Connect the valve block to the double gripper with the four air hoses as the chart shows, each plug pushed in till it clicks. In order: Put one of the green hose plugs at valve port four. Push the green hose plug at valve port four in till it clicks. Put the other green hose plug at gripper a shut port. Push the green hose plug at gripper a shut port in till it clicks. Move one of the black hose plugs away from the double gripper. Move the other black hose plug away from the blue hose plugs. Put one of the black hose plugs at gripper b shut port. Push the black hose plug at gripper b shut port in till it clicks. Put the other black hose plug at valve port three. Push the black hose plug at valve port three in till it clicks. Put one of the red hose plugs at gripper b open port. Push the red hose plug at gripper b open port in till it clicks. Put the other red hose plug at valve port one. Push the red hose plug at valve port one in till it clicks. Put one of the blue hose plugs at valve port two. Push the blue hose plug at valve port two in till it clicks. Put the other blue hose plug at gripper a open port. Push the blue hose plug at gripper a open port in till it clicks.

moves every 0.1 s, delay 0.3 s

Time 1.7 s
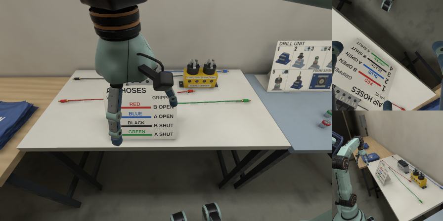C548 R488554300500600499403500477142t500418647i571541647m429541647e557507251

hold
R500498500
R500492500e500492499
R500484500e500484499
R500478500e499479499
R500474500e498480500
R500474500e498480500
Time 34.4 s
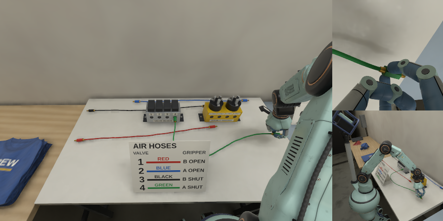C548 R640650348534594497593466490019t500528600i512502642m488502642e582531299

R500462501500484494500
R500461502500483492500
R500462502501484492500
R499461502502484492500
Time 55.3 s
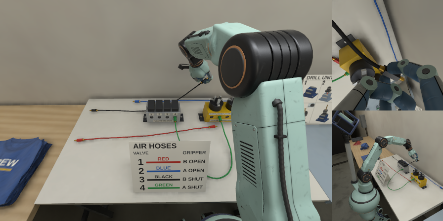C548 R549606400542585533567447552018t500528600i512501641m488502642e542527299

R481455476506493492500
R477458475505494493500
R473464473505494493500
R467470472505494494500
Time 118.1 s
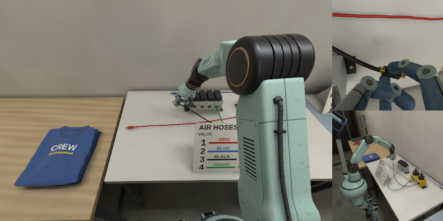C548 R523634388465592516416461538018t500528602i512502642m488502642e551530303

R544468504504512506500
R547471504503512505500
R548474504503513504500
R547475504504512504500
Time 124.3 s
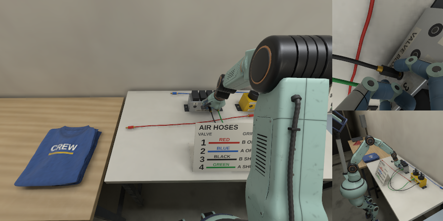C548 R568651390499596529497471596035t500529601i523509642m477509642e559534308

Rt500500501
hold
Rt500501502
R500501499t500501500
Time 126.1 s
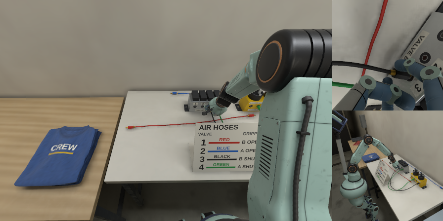C548 R569652384498593537498463593025t500528603i515508645m485508645e560530304

Ri491497495m509495495
Rt500500499i490498495m509496495
hold
Rt500499499
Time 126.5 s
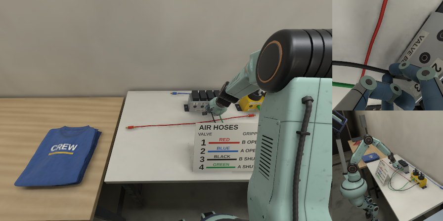C548 R569652384498593537498463593017t500528603i510505643m491504642e560530304

Rt500499499
Rt500499498
hold
R500500500
R499499502
R499499505
R499499507
R500498508
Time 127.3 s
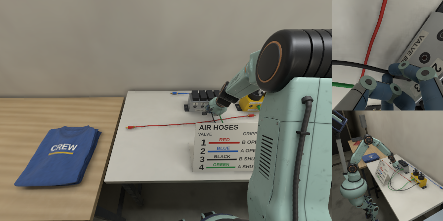C548 R569652384498593537498463593015t500527600i510504642m491504642e560530304

R500498509t500500498
R501500509i492505497m508503497
R500501509t500500498i494506499m507505498
R500501510m507506499
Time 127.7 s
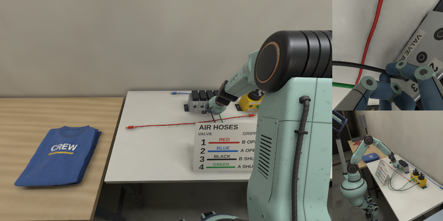C548 R568652387498593537498463593014t500527600i509499641m491499641e560531305

R499499510i495508501m506507500
R499499510t500500501i496509502m503507502
R499498510
R500499510
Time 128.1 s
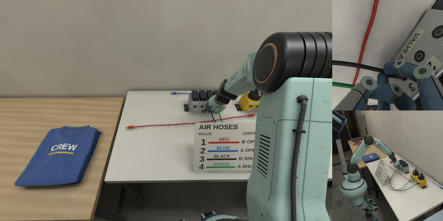C548 R568652388498593537498463593015t500527597i510495639m491496639e559532306

R501500510
R502501510
R501501508
R500501507
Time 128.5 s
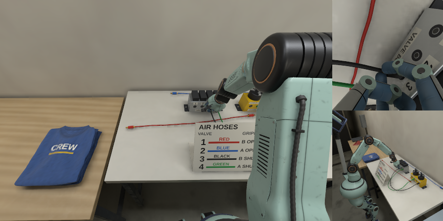C548 R568651389498593537498463593017t500527599i509494639m491494640e559532307

R500501503
R500501499
R500501496
R500501494
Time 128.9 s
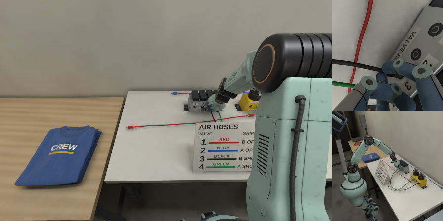C548 R568652390498593537498463593016t500527598i510494640m491494640e559532307

R500501496i495504499m504503499
R500501498t500501501m505501498
R501501499t500501502m505500498
Rm505501498
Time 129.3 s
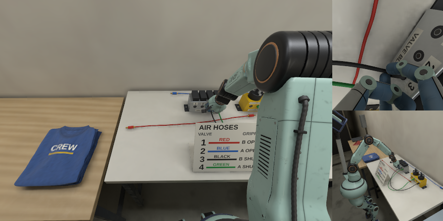C548 R568652387499593537498463593015t500527598i510502642m491502643e559531305

Rt500499498i495501498
hold
Ri504502500m496502500
hold
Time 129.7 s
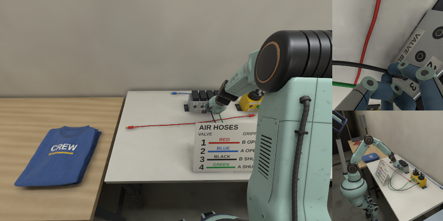C548 R568652386498593537498463593015t500527599i510504643m491504643e560531305

Ri504502499m496502499
Rt500500501i504502499m496502499
Ri504503500m496503500
Rt500501502i505504501m494504501
Rt500501502i508506503m492505503
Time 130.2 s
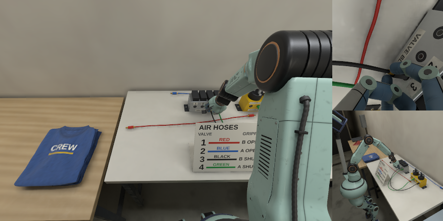C548 R569652386498593537498463593020t500527598i513506642m488506642e559531304

Ri506505503m493505503
Rt500499498
Rt500499498i502502502m497502502
Ri501501502
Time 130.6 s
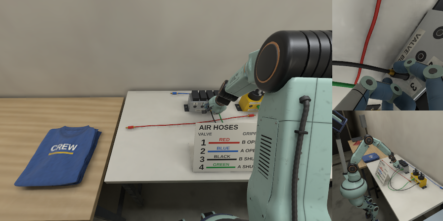C548 R568652386499593537498463593032t500528600i520511643m481510643e560531305

Rt500500499
Rm500500501
R500499499t500501503
R502491498500501500500t500501504
R505483498500502499500t500501504
R506481498499505499500
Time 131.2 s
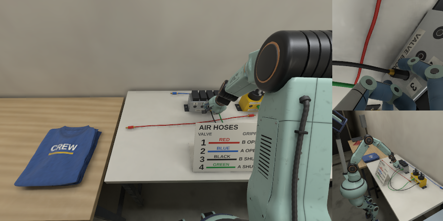C548 R568652386499593537498463593038t500527598i523513647m477513646e559531304

R505483498498508500500
R505483498498509500500
R505482498498509500500
R507475497498513500500
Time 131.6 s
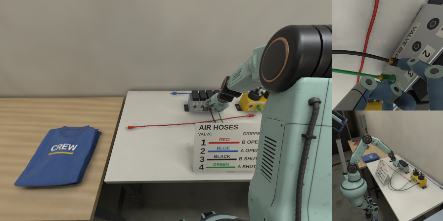C548 R571644385502593536505464593038t500528602i523513647m477513647e559527300

R511469496497516500500
R514467496496518500500
R518470495496518500500
R525478495496518500500
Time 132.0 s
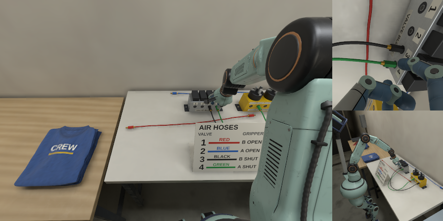C548 R574634384508594532522467592038t500528602i523513647m477513647e558523295

R531486495496518501500
R533495496496518501500
R535499496497518501500
R537501495497518501500
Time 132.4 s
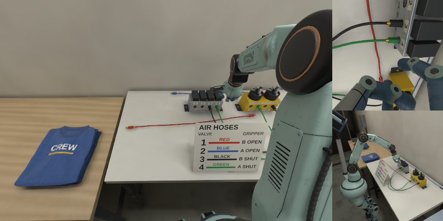C548 R585624381515596523546472584038t500528602i523513647m477513647e560522293

R536502494497518501500
R535505494497518501500
R534508495497518501500
R532516496497518502500
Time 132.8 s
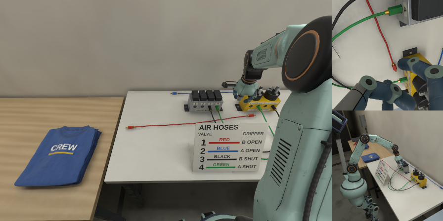C548 R600624379518597514568477570038t500528602i523513647m477513647e566525296

R528523498497518502500
R524528500497518502500
R521530501498518502500
R520532500498518503500
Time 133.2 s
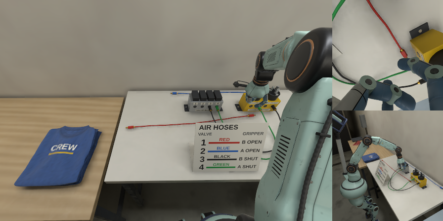C548 R614630377518598504585483550038t500528602i523513647m477513647e573531303

R519532500499518503500
R517529501499515502500
R515526500499513502500
R511521500
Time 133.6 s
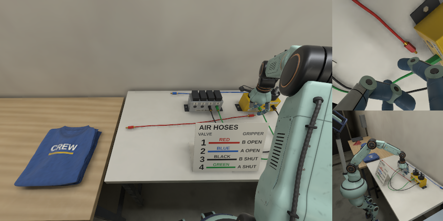C548 R622644377513599497596488525038t500528602i523513647m477513647e580542310

R508515500500502500500
R505507500
R502502500
hold
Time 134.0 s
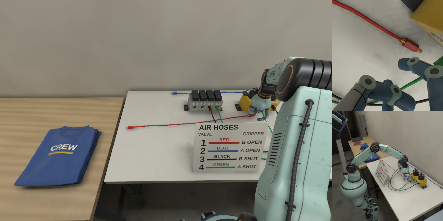C548 R628653377511599494598490514038t500528602i523513647m477513647e585549314

hold
Ri511506500
Ri519511502
Ri521512503
Ri521512501
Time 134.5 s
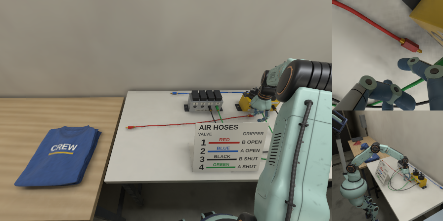C548 R628653377511599494598489514039t500528602i525514647m477513647e585549314

Ri521512498
Ri519511497
hold
hold
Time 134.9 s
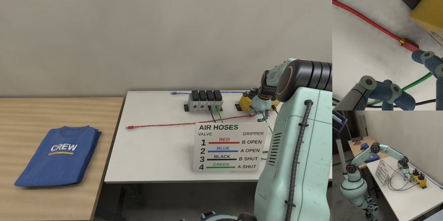C548 R628653377511599494598489514059t500528602i550529649m477513647e585549314

hold
hold
hold
R498508501
R496515501
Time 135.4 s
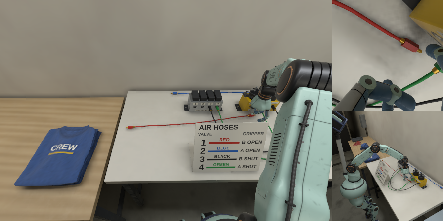C548 R628653377511599494598489514069t500528602i563536647m477513647e585549314

R496517501
R498514500501500500500
R500511500
R500508500
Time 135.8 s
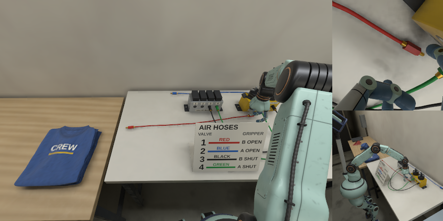C548 R627657378511599494598490514069t500528602i563536647m477513647e585552316

R500505500
hold
hold
hold
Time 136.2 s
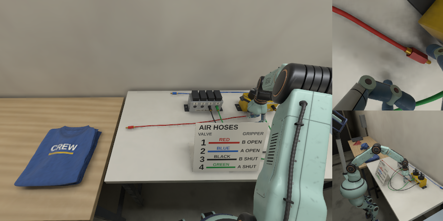C548 R627662378511599495598489514069t500528602i563536647m477513647e586553317

Ri487492501
Ri479488503
Ri479488502
Ri479488500
Ri480489498
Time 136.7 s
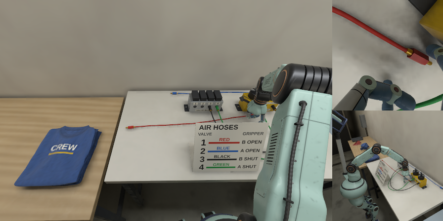C548 R627662378511599495598489514064t500528602i557533647m477513647e586553317

Ri482490498
hold
hold
hold
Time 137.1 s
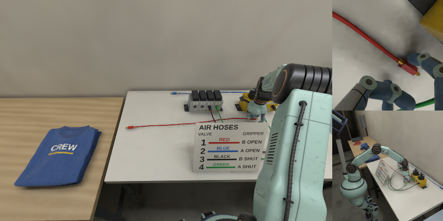C548 R627662378511599495598489514045t500528602i532518648m477513647e586553317

hold
hold
hold
hold
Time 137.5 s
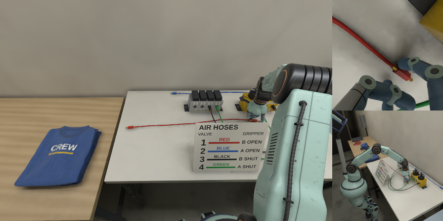C548 R627662378511599495598489514038t500528602i524514647m477513647e586553317

hold
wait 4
R498493498501502499500
R496486497501504496500
R495483497502507493500
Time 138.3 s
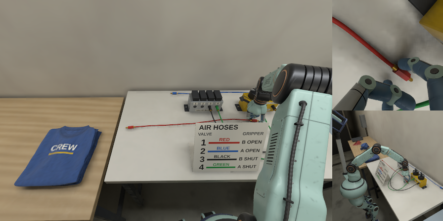C548 R627662378511599495598489514038t500528602i523514647m477513647e586553317

R496484498504509490500
R500487502504511488500
R504490506503511488500
R507495509502508491500
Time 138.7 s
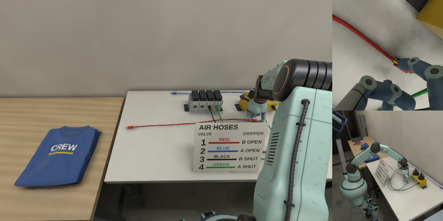C548 R626656377518598497598482506038t500528602i523514647m477513647e581546314

R508499509501505494500
R506501506
hold
hold
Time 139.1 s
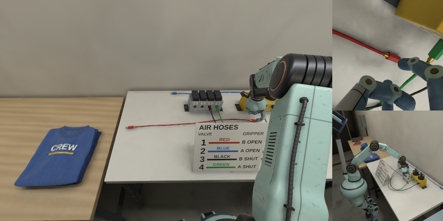C548 R628653379533594497594467492038t500528602i523514647m477513647e579547315

hold
R499509499
R499517499500501500500
R500520499
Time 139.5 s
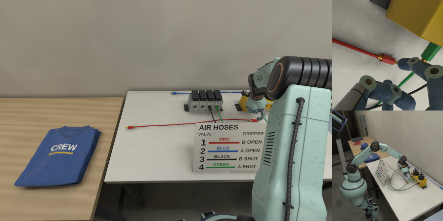C548 R629653380534594497594466491038t500528602i523514647m477513647e579547315

R500517500
R500513500
R500510500
R500505500
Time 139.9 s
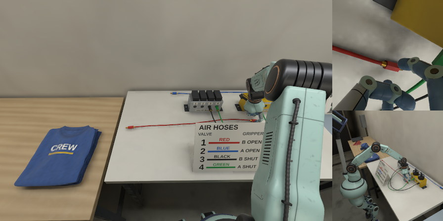C548 R629660380534594496593466490038t500528602i523514647m477513647e580551318

hold
hold
Ri492495501m508495501
Ri483490492m517490492
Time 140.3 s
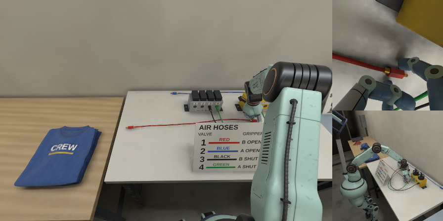C548 R629663380534594497593466490038t500528602i523514647m477513647e580552318

Ri483490492m517490492
Ri483490490m517491490
Ri484492489m517493489
Ri483495489
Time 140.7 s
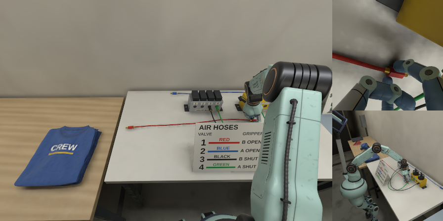C548 R629663380534594497593466490021t500528602i513506643m488505643e580552318

Ri483497490m517497490
Rt500500499i483499491m516499491
Rt500500498
hold
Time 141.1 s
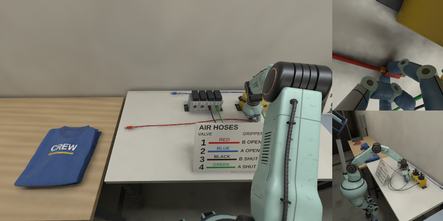C548 R629663380534594497593466490019t500528602i512501642m488501642e580552318

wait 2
R500497500
R500492500
R500486500
R500481500
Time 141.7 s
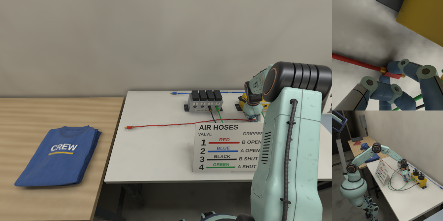C548 R629662380534594497593466490019t500528600i512502642m488501642e580552318

R500476500
R500475500
R500484500
hold
